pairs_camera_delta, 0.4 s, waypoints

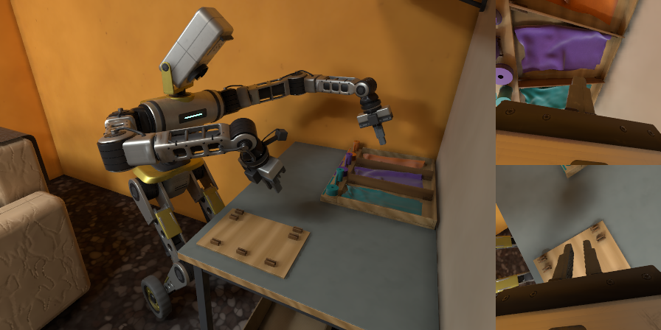R 71 58 828, 39 60 70, 69 31 -65, 18. L 498 -88 1122, 38 90 20, 79 -21 -58, 0. Base. Camera 1321, -1 -90 -44

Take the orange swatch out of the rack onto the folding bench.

R: position x=+0 y=+0 z=+0 | L: position x=+4 y=-3 z=+5 rotation rx=-0.2 ry=+0.2 rz=-0.4 grip=+1 | base forward=+0 left=+0 turn_left=+0.0
